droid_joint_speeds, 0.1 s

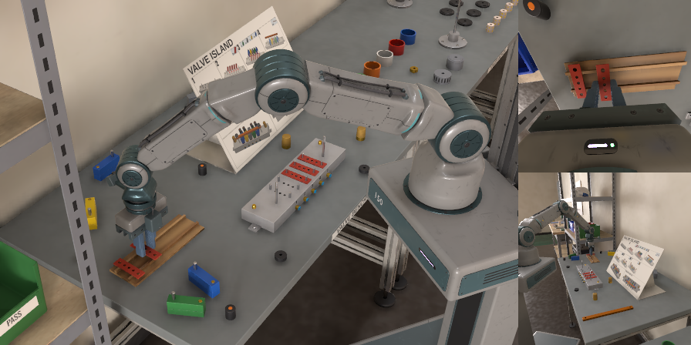R joints 11 63 -12 69 14 48 33, 672 -195 41, 1 -1 -100, -85 -53 0, 21. Torso joints 601. Base. Camera 859 969 1148, -29 -73 -62, -93 36 0

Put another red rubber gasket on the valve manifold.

[0.21, -0.47, 0.03, 0.84, -0.01, -0.38, -0.33, 1.00, -0.001, 0.000, 0.000, 0.00]
